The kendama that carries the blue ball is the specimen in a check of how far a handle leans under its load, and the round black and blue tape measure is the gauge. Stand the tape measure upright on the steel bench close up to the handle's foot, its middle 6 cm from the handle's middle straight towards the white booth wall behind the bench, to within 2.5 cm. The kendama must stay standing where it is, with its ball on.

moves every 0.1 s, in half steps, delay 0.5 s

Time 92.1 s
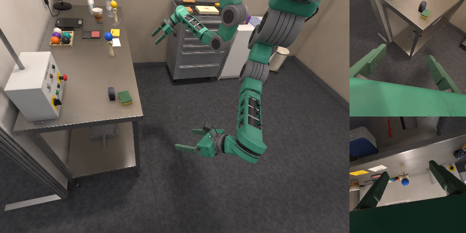C550 R486669567432571480527499404104e589629507 L531653347434560545564513576104e602611408

hold
B501501503
B505503512
B510506525
B515509538
B519512549
B523515558
B526517565
B528519571
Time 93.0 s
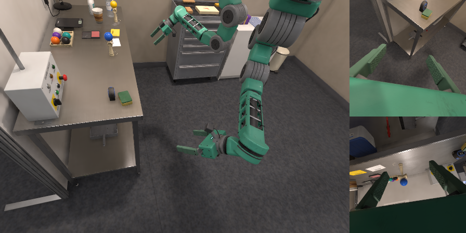C550 R481669562433571478530499405104e586629505 L534653344433560543561513578104e603611407

B530520576
B530521577
B530521578
B529520576
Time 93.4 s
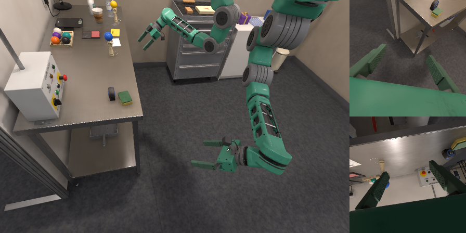C550 R459669534438571467546499411104e573629496 L548653328427560531547513587104e605611402

B527518570
B524516563
B521514555
B518512545
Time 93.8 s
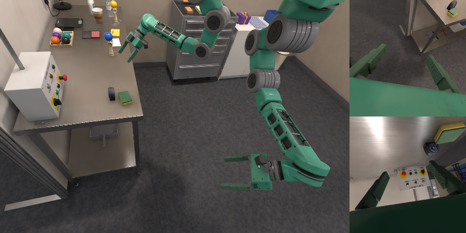C550 R438669490447571454565499424104e557629479 L572653310421560513526513596104e611611395

B514509534
B508505522
B503502510
hold
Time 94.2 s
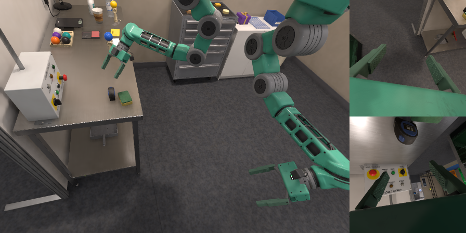C550 R428669451457571444578499438104e547629463 L594653300420560498507513599104e616611391

hold
hold
hold
hold
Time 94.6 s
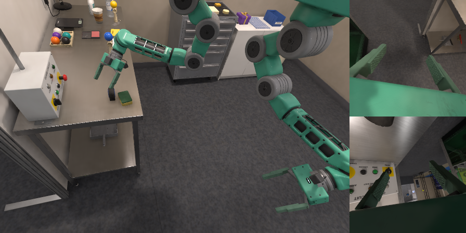C550 R427669435461571441583499444104e545629456 L604653297421560492500513599104e618611390

R502504501511494498460
R504508501520488497460
R506510502528484496460
R508514503531482495500
R509514504534482495461
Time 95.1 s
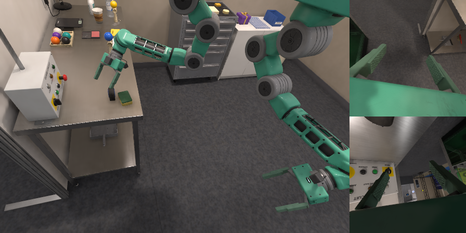C550 R427669436461571441582499443104e545629456 L603653297421560492500513599104e618611390

R509512504534482495500
R508510503534482495500
R506512505534482495500
R506512505534482495500
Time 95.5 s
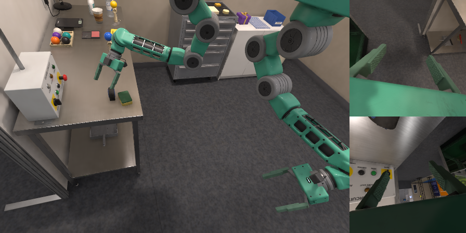C550 R428670436467579449587504451095e542629459 L603653297421560492500513599104e618611390

R506510505534480495500
R506510505534480495500
R506508505534482495500
R505508506534482495500
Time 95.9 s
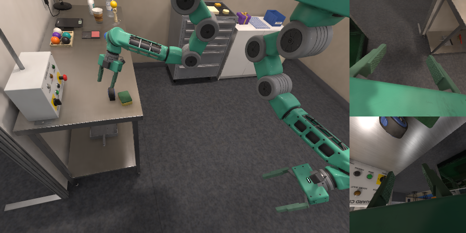C550 R430673437476591465593511464064e538630461 L603653297421560492500513599104e618611390

R505508506534482495500
R507508508532482494500
R505506506534480495500
R505506506534480495500
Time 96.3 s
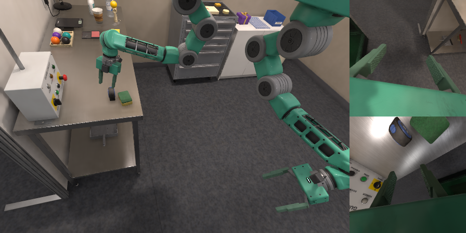C550 R431675438483597485597514481060e533630463 L603653297421560492500513599104e618611390

R504506505534482495500
R504506505534482495500
R504504505534480495500
R504504505531482495500
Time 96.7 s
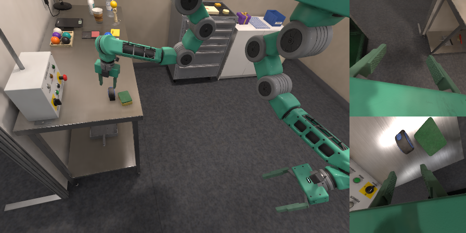C550 R432677439487599506599513496060e529630463 L603653297421560492500513599104e618611390

R504504505531484495500
R502502504528484496500
R502502504522486497500
hold
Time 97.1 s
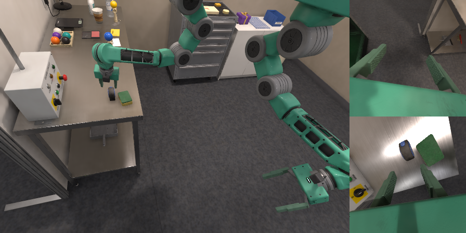C550 R433678440488595528599509513060e525630463 L603653297421560492500513599104e618611390

hold
hold
R495526516501498498500
R491554533
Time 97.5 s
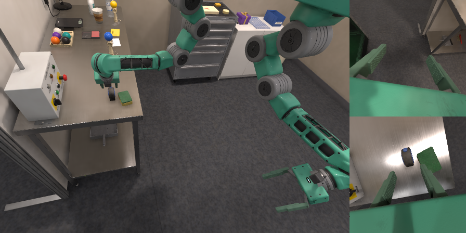C550 R433678441487588545597502526060e522631462 L603653297421560492500513599104e618611390

R489572542
R489568539500498500500
R488560533
R493548527
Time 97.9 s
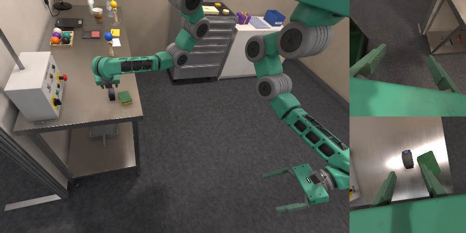C550 R433679442486587548596500527060e522631462 L603653297421560492500513599104e618611390

R496526515
R498508503
hold
R500500500500500503460
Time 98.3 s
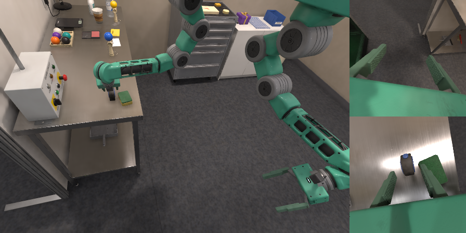C550 R431692450487587548596499529060e524634462 L603653297421560492500513599104e618611390

R500500500500500503460
R500500500500500500460
hold
R500500500
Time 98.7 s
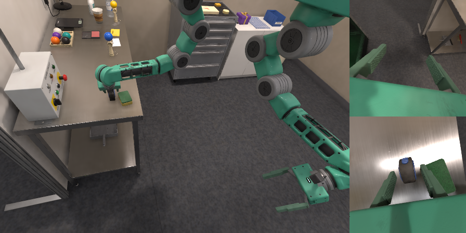C550 R430697452486587548596499529060e524634462 L603653297421560492500513599104e618611390

R500500500500500500460
R500500500500500500460
R500500500500500500460
R500500500500500500467
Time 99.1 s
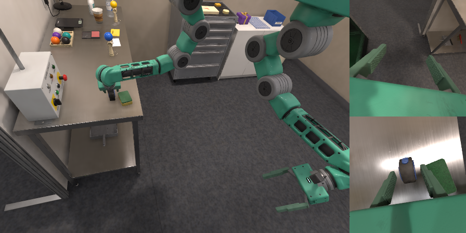C550 R430697452486586548596500529060e524634463 L603653297421560492500513599104e618611390

hold
hold
hold
hold
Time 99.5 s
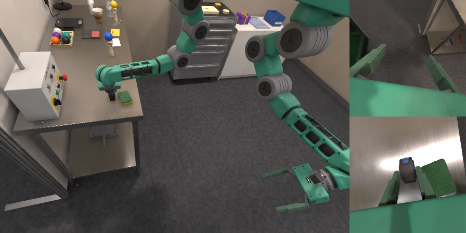C550 R430697452486586548596500529033e524634463 L603653297421560492500513599104e618611390

hold
R495478514500504500500
R486456532500508500500
R472440554499512502500
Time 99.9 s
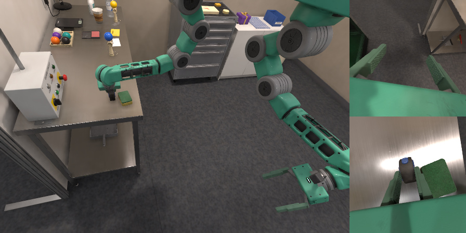C550 R430697452486586548596500529032e524634463 L603653297421560492500513599104e618611390

R463440570500514500500
R457450585502514501500
R452460594502514501500
R452474601502512501500e459506495 Le500498500
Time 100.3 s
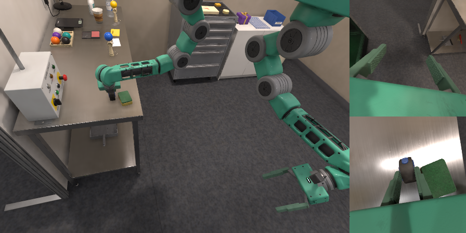C550 R430695454487587548596500527031e524634462 L604653297421560492500513599104e618611390

R449482602502510501500
R451490603503510500500
R450494605502510501500
R450500605500508500500
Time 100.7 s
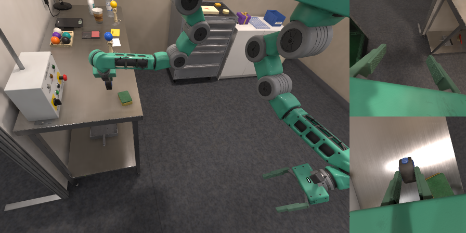C550 R423684469491587549598500518031e519633460 L603653297421560492500513599104e618611390

R451504603500506500500
R453508604502506501500
R453512604502506501500
R456516607502506501500
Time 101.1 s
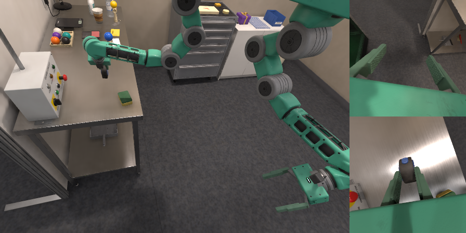C550 R413681490495587550599500510031e509633461 L604653297421560492500513599104e618611390

R457514605502504501500
R460518605502504501500
R463520604502504501500
R463520600
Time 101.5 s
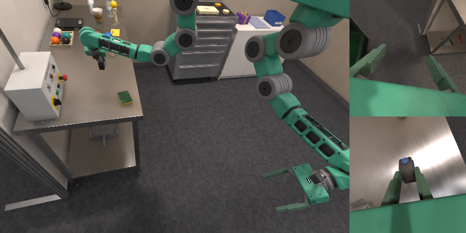C550 R404683512498587550600499505031e496631465 L603653297421560492500513599104e618611390

R468520593499502502500
R474518583
R480516570502502501500
R486508542
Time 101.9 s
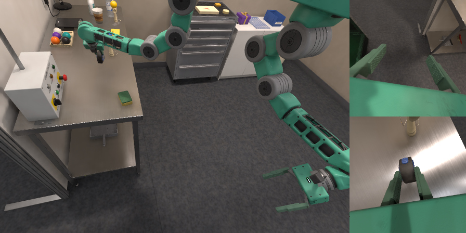C550 R396687533500587550600499501031e484627473 L604653297421560492500513599104e618611390

hold
R498500499
hold
hold
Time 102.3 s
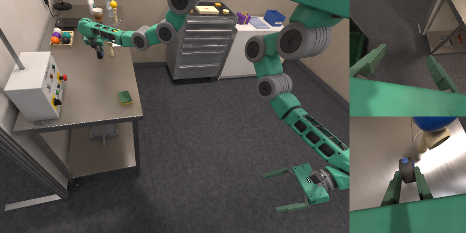C550 R390691552501587549600500499031e474620483 L604653297421560492500513599104e618611390

R498508516
R500520530
R502524531
R500520517
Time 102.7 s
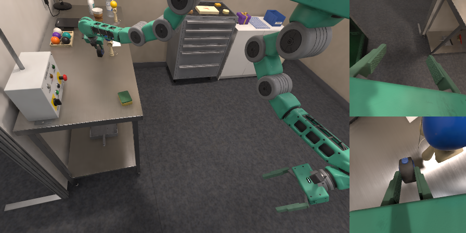C550 R389692555501586550600500499031e473619484 L604653297421560492500513599104e618611390

R499514504
hold
hold
R500502500500500500515
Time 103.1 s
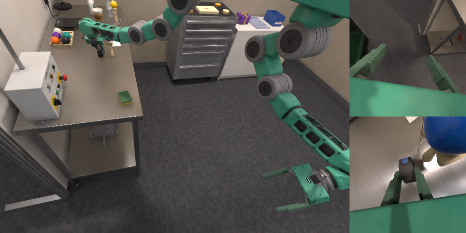C550 R390695559501586550600500498031e471618486 L604653297421560492500513599104e618611390

hold
hold
hold
hold
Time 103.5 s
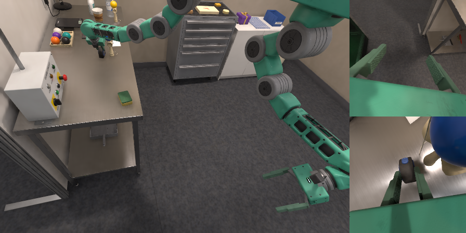C550 R389697561501586550600500499031e470617487 L603653297421560492500513599104e618611390

hold
R501496498
R500478487
R499456474
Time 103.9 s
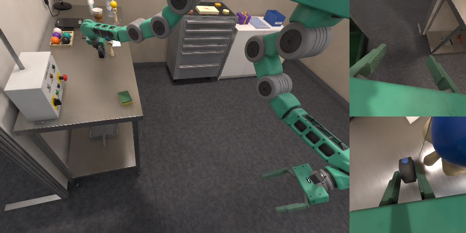C550 R389697561501586550600500499044e470617487 L603653297421560492500513599104e618611390

R497436463
R499426457500500500540
R500418453498500499540
R500416453498500499540
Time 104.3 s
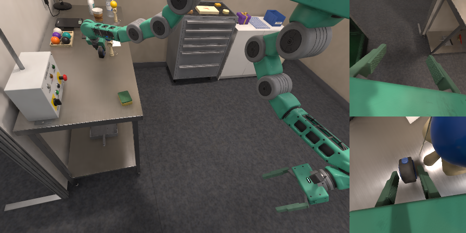C550 R390697560501586550600500499047e471618486 L603653297421560492500513599104e618611390

R498422456500500500540
R500436463500502500540
R501462476500502497540
R499484492500500497533
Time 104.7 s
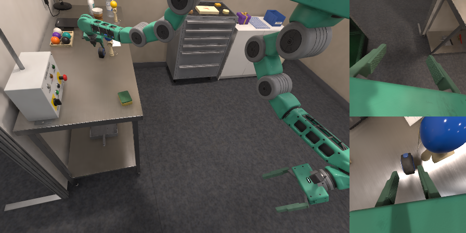C550 R389683553500586550600500499047e475620481 L603653297421560492500513599104e618611390

hold
R502502501500500500500
hold
hold
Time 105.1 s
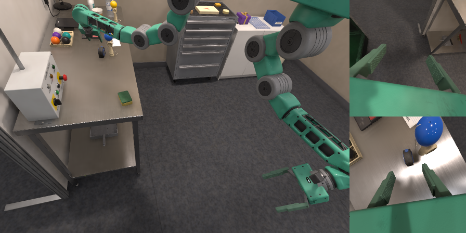C550 R389669544500587550600501499076e477620478 L603653297421560492500513599104e618611390

hold
hold
hold
hold
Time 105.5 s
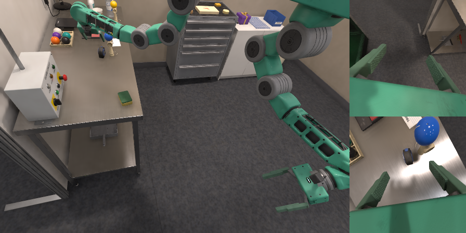C550 R389668544501587550600500499104e477620478 L603653297421560492500513599104e618611390

hold
hold
hold
hold
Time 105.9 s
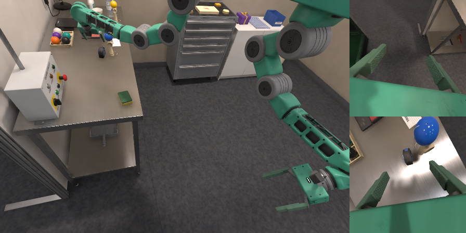C550 R389668544501587550600500499104e477620478 L603653297421560492500513599104e618611390

hold
hold
hold
hold
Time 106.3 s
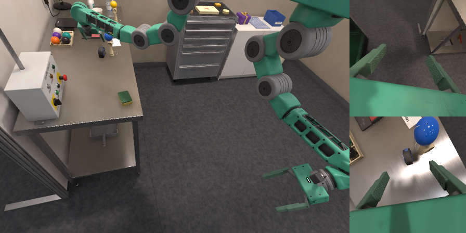C550 R389668544501587550600500499104e477620478 L603653297421560492500513599104e618611390

done
